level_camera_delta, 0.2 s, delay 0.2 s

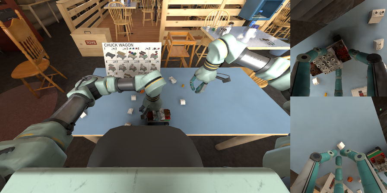R 296 415 379, 0 100 0, -90 0 -43, 9, tips 0 -12 146, 11 6 147, -11 6 147. L 40 486 263, 4 100 0, -100 4 -3, 64, tips 0 37 146, 36 -21 147, -36 -21 147. Base. Head 0 52. Camera 1285, 0 79 62, 100 0 0

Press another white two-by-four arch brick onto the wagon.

R500500501500500500499t500500500i500500500m500500500 L499512500500500501485t500500500i454505481m546506481 B500500500 E501500
